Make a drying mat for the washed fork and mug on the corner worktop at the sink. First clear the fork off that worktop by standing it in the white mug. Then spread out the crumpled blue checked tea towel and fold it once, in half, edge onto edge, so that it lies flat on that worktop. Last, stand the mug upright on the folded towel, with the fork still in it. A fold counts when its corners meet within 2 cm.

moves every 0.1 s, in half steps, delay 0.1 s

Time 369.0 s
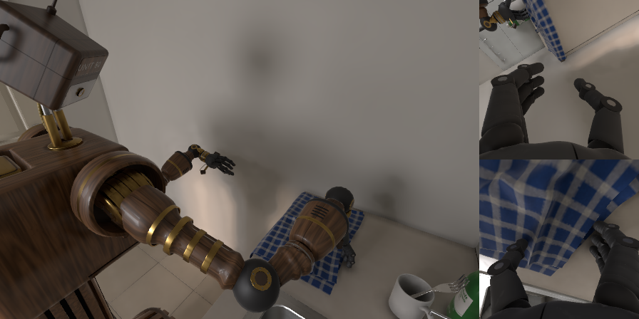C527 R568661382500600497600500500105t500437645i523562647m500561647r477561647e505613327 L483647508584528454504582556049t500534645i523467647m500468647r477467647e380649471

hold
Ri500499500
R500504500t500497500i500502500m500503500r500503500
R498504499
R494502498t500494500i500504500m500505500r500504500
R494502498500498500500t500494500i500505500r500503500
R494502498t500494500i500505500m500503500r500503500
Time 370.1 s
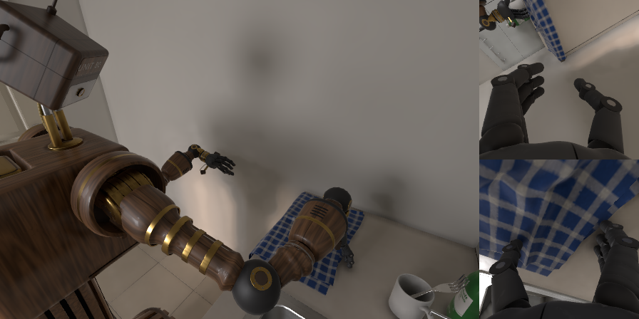C527 R566661382501600497600500502125t500427644i523572646m500570647r477569647e504610324 L483647508584528454504582556049t500534645i523467647m500468647r477467647e380649471

R494502498500498500500t500495499i500506499m500504500r500505500
R494502498t500498500r500503500
R497500498499498502500t500501502
Rt500504502
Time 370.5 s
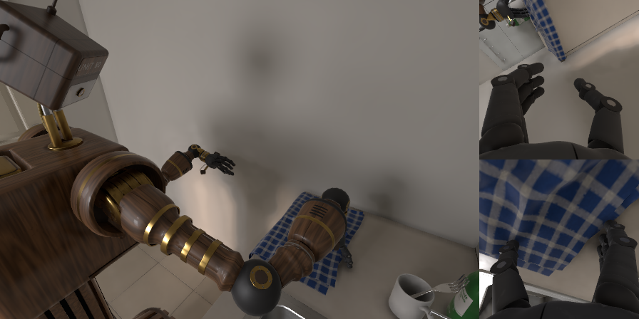C527 R565661382500600497600500504126t500423644i523577646m500574647r477574647e504608323 L483647508584528454504582557049t500534645i523467647m500468647r477467647e380649471

R500502500500500500500t500504502
R500502500t500504502i500499501
Rt500504502i500498501
Ri500497501
R503500500
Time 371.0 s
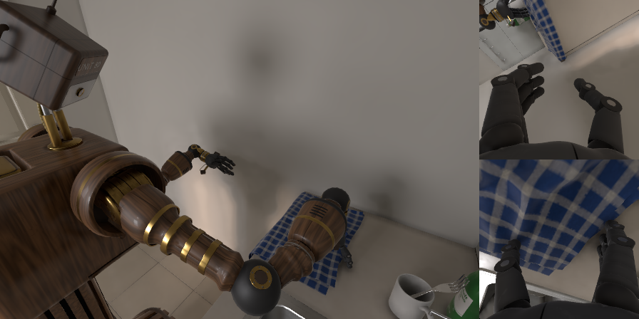C527 R565661382500600497600500504126t500425645i523577646m500574647r477574647e504608323 L483647508584528454504582557049t500534645i523467647m500468647r477467647e380649471

R503492500499500502500i500497501
R500484500499500504500i500497500m500499500r500499500
R503480500499498504500t500505502i500495501m500496501r500496501
R507482500498496503500t500511503i500492502m500493502r500493502
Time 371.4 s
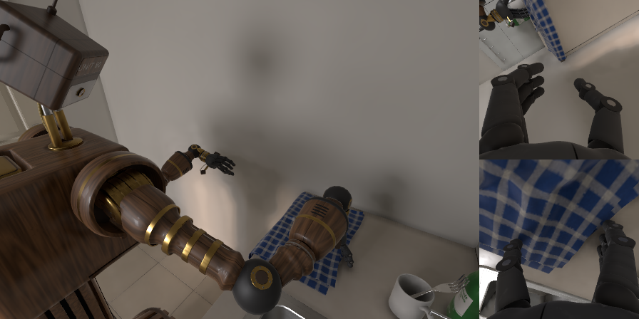C527 R565658382498600497600502504126t500428646i523573647m500573647r477573647e505609325 L483647508584528454504582556049t500534645i523467647m500468647r477467647e380649471

R510490500498494503500t500500499i500498500m500498500r500497500
R512496501499490502500t500499499
R514498501498488499500t500504501i500497501m500497501r500497501
R514498501497486498500t500499498i500497499m500498499r500497499
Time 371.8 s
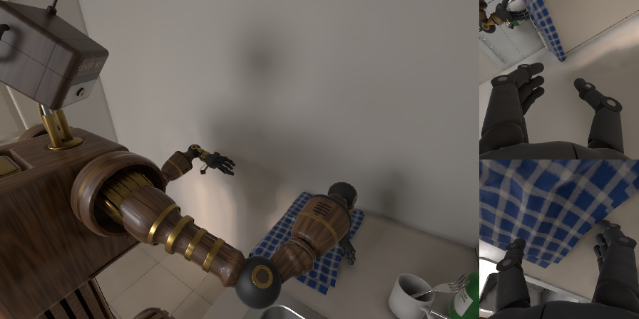C527 R568657382496600495599504510121t500431647i523570647m500570648r477569647e506614330 L483647508584528454504582557049t500534645i523467647m500468647r477467647e380649471

R514498501496482499500t500500498
R515500503497480500500t500502497i500495498m500495498r500495498
R518500503498482499500t500501498i500497499m500498499r500497499
R516498502497482498500t500506499i500496500m500496500r500496500
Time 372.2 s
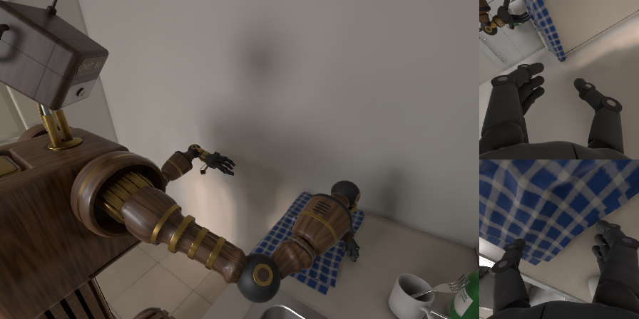C527 R571657382497600493597504524113t500434646i523564647m500564647r477564647e506617336 L483647508584528454504582557049t500534645i523467647m500468647r477467647e380649471

R516500502497482498500t500503500i500495500m500495500r500495500
R515498503498484499500t500507500i500495500r500494500
R514500505497488500500t500502500i500495500m500496500r500495500
R514502505498490499500t500506500i500495500m500495500r500495500
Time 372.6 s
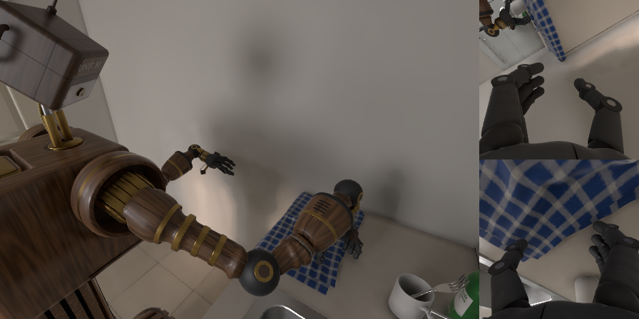C527 R575656383499600491593504536103t500439645i523559647m500560647r477558646e507619342 L483647508584528454504582557049t500534645i523467647m500468647r477467647e380649471

R509504504500494497500t500507500i500495500m500495500r500495500
R506508502500496497500t500506500i500495500m500495500r500494500
R506512502501500496500t500507500i500495500m500495500r500495500
R505514504504502495500t500501500i500495500m500495500r500496500
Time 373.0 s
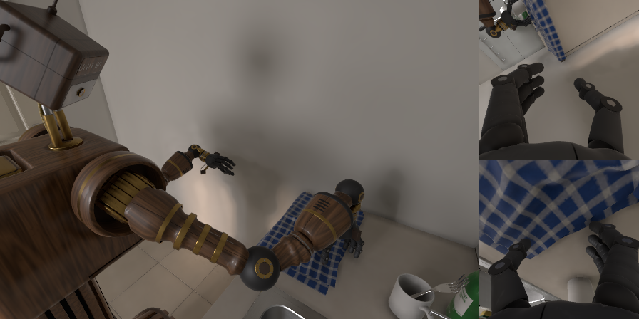C527 R577658384501600490592503540092t500445645i523553646m500554647r477552646e507621343 L483647508584528454504582557049t500534645i523467647m500468647r477467647e380649471

R500514503504502495500t500501500i500497500m500496500
R498512499t500501500m500497500
R498506499501500498500t500503499
Rt500507500i500494500m500496500r500495500
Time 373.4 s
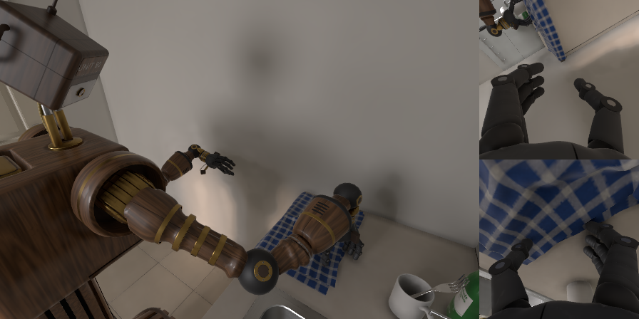C527 R577660384504600492592499539086t500446645i523551646m500550647r477550646e506621341 L483647508584528454504582557049t500534645i523467647m500468647r477467647e380649471

Rt500515500i500489500m500492500r500490500
Rt500517500i500488500m500490500r500489500
Rt500511500m500493500r500493500
Rt500505500r500496500
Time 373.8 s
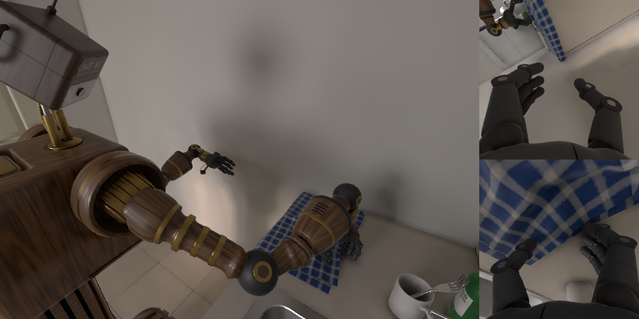C527 R577660384504600493592499539067t500458645i523542646m500542647r477541646e506621341 L483647508584528454504582556049t500534645i523467647m500468647r477467647e380649471

Rt500503499i500493500m500495500r500494500
Rm500495500
Rt500501500
Rt500501500i500495501m500497500r500497500
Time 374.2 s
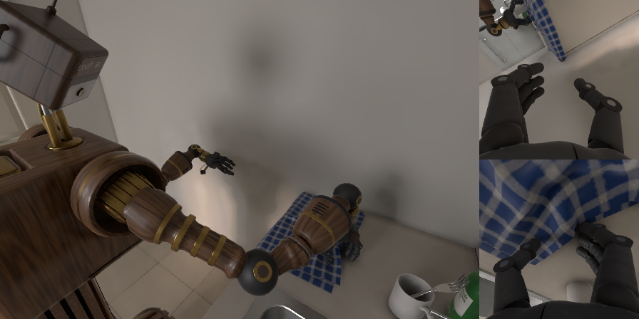C527 R578660384504600493592499539058t500461645i523537646m500537647r477535646e506621341 L483647508584528454504582556049t500534645i523467647m500468647r477467647e380649471

Rm500498500
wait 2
Rm500499500
R500506497
hold
Rt500499500
R497506498t500497500i500501500m500503500r500504500
R494506495t500499500
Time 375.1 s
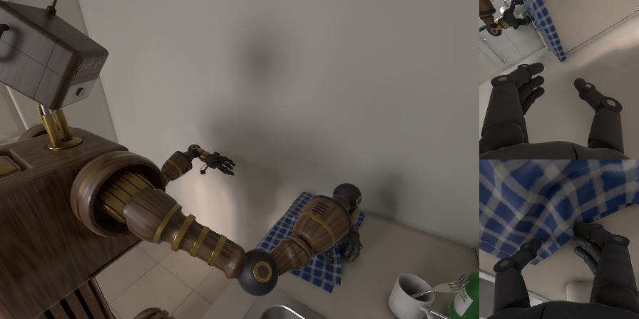C527 R578660384505600493592498539056t500461645i523536646m500535647r477533646e506620340 L483647508584528454504582556049t500534645i523467647m500468647r477467647e380649471

R495506494499498502500t500491500i500511500m500512500r500513500
R495506494499496502500t500498500i500503500m500504500r500505500
R494504495t500490500i500512500m500510500r500511500
R494504495499498502500t500496500i500507501m500502500r500503500
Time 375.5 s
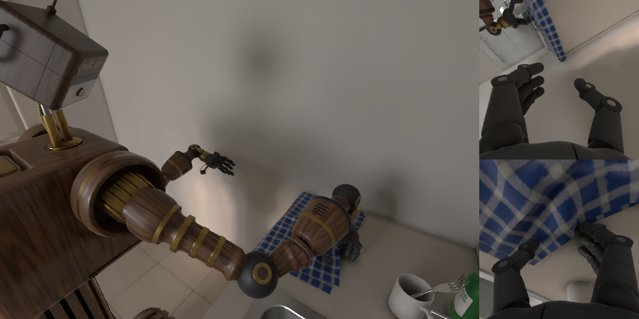C527 R577660383505600493591498540068t500457645i523541646m500542647r477542647e506620338 L483647508584527454504582556049t500534645i523467647m500468647r477467647e380649471

R496504495t500486500i500516500m500510500r500511500
R495504496499498502500t500479499i500521499m500515500r500515500
Rt500477498i500523499
R500504497t500481497i500518498
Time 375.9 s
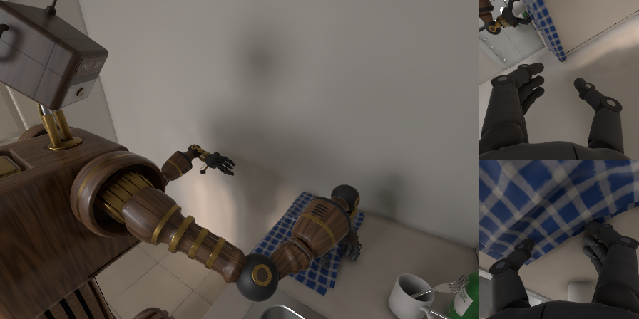C527 R575660383505600493591499542093t500443645i523558646m500554647r477554647e506619336 L483647508584528454504582557049t500534645i523467647m500468647r477467647e380649471

Rt500487497i500512498
Ri500506499
Rt500496499i500502500
Rt500505502i500498501
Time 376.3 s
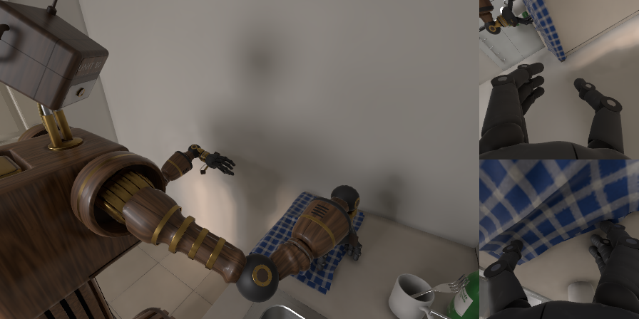C527 R576661382504600493591499542113t500428643i523571645m500559647r477560647e506619336 L483647508584528454504582557049t500534645i523467647m500468647r477467647e380649471

Rt500512503r500499500
Rt500518504i500492503m500497501r500496501
Rt500523503i500488503m500493501r500492501
Rt500528501i500484503m500488501r500488501
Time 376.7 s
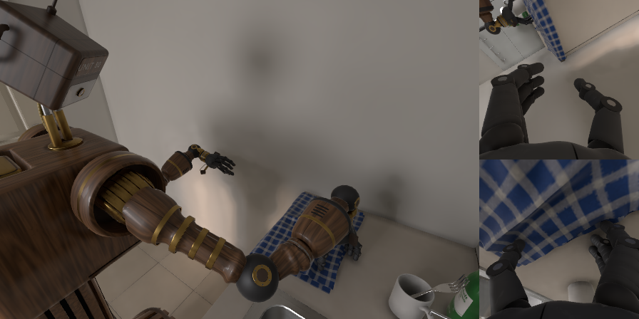C527 R575661382504600493591499542104t500437645i523568646m500558647r477558647e506619336 L483647508584528454504582557049t500534645i523467647m500468647r477467647e380649471

hold
Rt500515500i500492501m500495500r500495500
Rt500504500
Rt500497500i500497500m500501499r500501499
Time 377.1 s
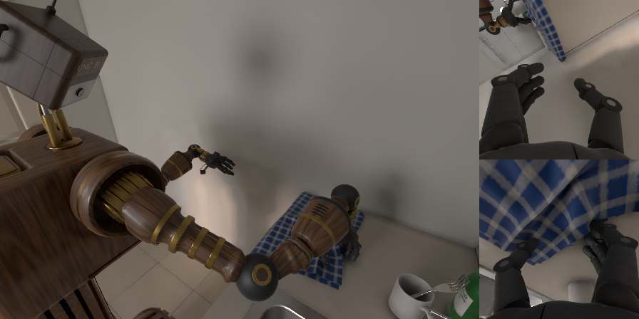C527 R575660383504600493591499542073t500458646i523558648m500548648r477548648e506619336 L483647508584528454504582557049t500534645i523467647m500468647r477467647e380649471

R500508500t500496499
Ri500497499m500500499r500500499
Rt500496499i500496499
hold
Rm500499500r500499500
Rt500498500
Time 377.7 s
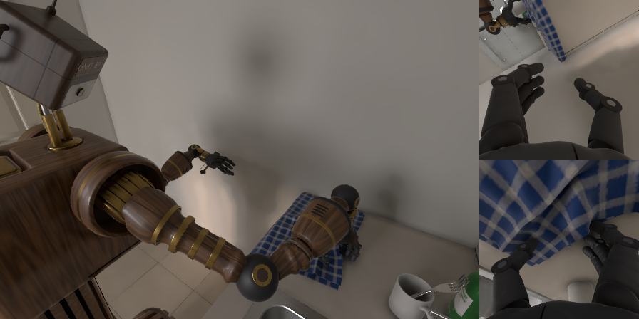C527 R576660383505600493591499542077t500453645i523556646m500548647r477548647e506619336 L483647508584528454504582557049t500534645i523467647m500468647r477467647e380649471

Rt500498500
hold
Rt500498500
hold
Rt500498500
Ri500498501
R498504499t500497501i500499501m500502500r500502500
R495504496497498498500t500493501i500497501
R494504495t500489500i500501500m500509500r500510500
R494504495t500485500i500504500m500512500r500512500
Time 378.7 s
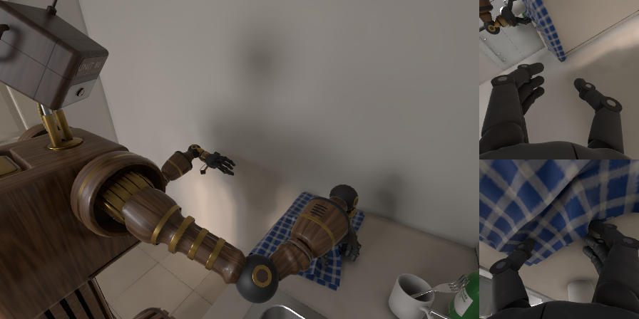C527 R575660382506599492591498542085t500448645i523557647m500551647r477550647e505618335 L483647508584528454504582556049t500534645i523467647m500468647r477467647e380649471

R495504496500498500500t500490499i500503500m500509500r500510500
R495504496t500484499i500507501m500508500r500509500
R495504496500498500500t500491498i500505500m500505499r500505499
R495504496t500485498i500509500m500508500r500508500
